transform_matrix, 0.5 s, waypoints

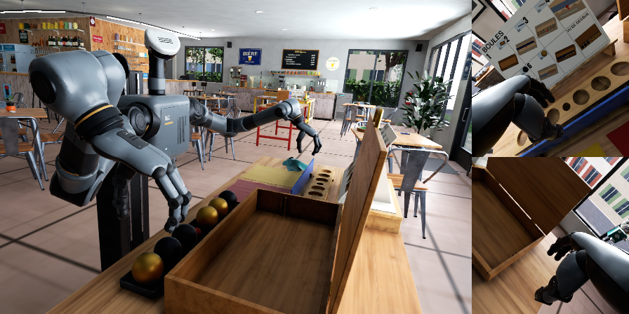R 419 -641 285, 1 0 -100, 98 18 1, 69, tips 16 4 124, 27 89 125, 6 90 124, -16 90 121. L 608 370 183, 0 0 -100, -99 10 0, 45, tips 17 -16 123, 26 -78 125, 6 -78 125, -15 -78 121. Base. Camera 658 -1013 495, -26 93 -26, 96 29 6
right matrix: -0.177 0.984 0.007 0.419 0.984 0.177 0.003 -0.641 0.001 0.008 -1.000 0.285; gripper: 0.069; thumb: 0.016 0.004 0.124; index: 0.027 0.089 0.125; middle: 0.006 0.090 0.124; ring: -0.016 0.090 0.121
left matrix: -0.105 -0.995 0.001 0.608 -0.995 0.105 0.001 0.370 -0.001 0.000 -1.000 0.183; gripper: 0.045; thumb: 0.017 -0.016 0.123; index: 0.026 -0.078 0.125; middle: 0.006 -0.078 0.125; ring: -0.015 -0.078 0.121
base: 0.000 0.000 0.000

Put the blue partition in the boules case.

right matrix: -0.177 0.984 0.007 0.419 0.984 0.177 0.003 -0.640 0.001 0.007 -1.000 0.284; thumb: 0.016 0.005 0.124
left matrix: -0.113 -0.994 0.001 0.609 -0.994 0.113 0.001 0.372 -0.002 0.000 -1.000 0.113; gripper: 0.028; thumb: 0.017 -0.029 0.122; index: 0.026 -0.069 0.124; middle: 0.006 -0.073 0.124; ring: -0.015 -0.071 0.121
